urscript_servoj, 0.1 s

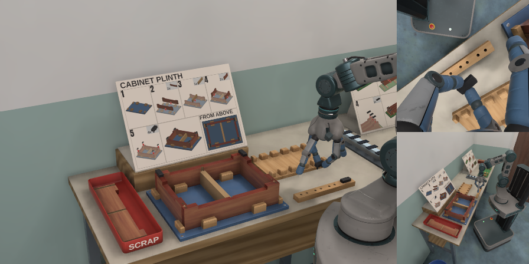R joints 122 -93 -8 132 0 55 8, 197 -264 108, 0 0 -100, 80 -60 0, 10, tips 0 -11 157, 100 0 155, 0 17 157, -98 0 156. Torso joints 558. Base. Camera 140 1167 885, 28 -85 -44, -95 -31 -1
servoj([2.1316, -1.6241, -0.1345, 2.3074, -0.0048, 0.9686, 0.1439])
rq_move(240)
set_thumb([0.000, -0.011, 0.157])
set_index([0.100, 0.000, 0.155])
set_middle([0.000, 0.017, 0.157])
set_ring([-0.098, 0.000, 0.156])
set_torso([0.558])
set_base([0.000, 0.000, 0.0000])

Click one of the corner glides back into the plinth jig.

servoj([2.0374, -1.6829, -0.1329, 2.2896, -0.0202, 0.9819, 0.1744])
rq_move(255)
set_thumb([0.000, 0.007, 0.146])
set_index([0.097, 0.000, 0.156])
set_middle([0.000, -0.011, 0.139])
set_base([0.000, 0.000, 0.0001])
